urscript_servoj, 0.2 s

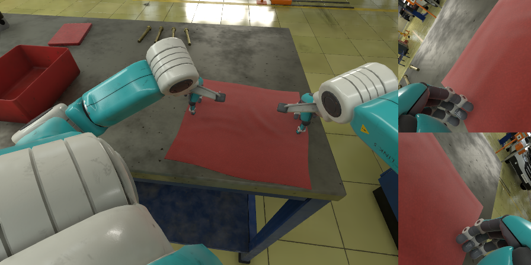R joints 93 -14 -95 51 -110 52 -146, 418 155 902, 1 0 -100, 79 61 0, 29, tips 10 12 82, 14 50 83, 3 50 82, -8 51 80, -19 52 72. L joints -10 57 26 132 36 -96 54, 286 326 902, 1 0 -100, -79 -62 -1, 28, tips 10 -12 82, 14 -50 83, 3 -50 82, -8 -51 80, -19 -52 72. Torso joints 322. Camera 92 63 1207, 39 50 -77, 79 -61 0
servoj([1.6189, -0.2408, -1.6581, 0.8845, -1.9189, 0.9128, -2.5412]) # right
rq_move(140) # right
set_thumb([0.010, 0.012, 0.082]) # right
set_index([0.014, 0.050, 0.083]) # right
set_middle([0.003, 0.050, 0.082]) # right
set_ring([-0.008, 0.051, 0.080]) # right
set_little([-0.019, 0.052, 0.072]) # right
servoj([-0.1689, 0.9963, 0.4519, 2.3063, 0.6369, -1.6721, 0.9466]) # left
rq_move(143) # left
set_thumb([0.010, -0.012, 0.082]) # left
set_index([0.014, -0.050, 0.083]) # left
set_middle([0.003, -0.050, 0.082]) # left
set_ring([-0.008, -0.051, 0.080]) # left
set_little([-0.019, -0.052, 0.072]) # left
set_torso([0.322])

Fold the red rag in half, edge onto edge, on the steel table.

servoj([1.5826, -0.2704, -1.6592, 0.8063, -1.9007, 0.8754, -2.6212]) # right
rq_move(139) # right
set_little([-0.019, 0.051, 0.072]) # right
servoj([-0.1881, 0.9740, 0.4255, 2.3095, 0.5922, -1.6550, 0.9670]) # left
rq_move(142) # left
set_index([0.014, -0.050, 0.082]) # left
